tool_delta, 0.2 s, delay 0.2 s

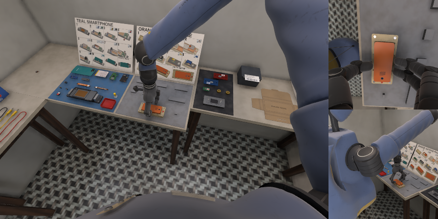R -71 700 512, 0 100 0, 25 0 97, 49, tips 0 -36 160, 15 35 163, -15 36 163. Base. Head -4 54. Camera 1535, 0 81 58, 100 0 0

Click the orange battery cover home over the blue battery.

R501487446500500500521t500489515i500509514m500510514 B500500500
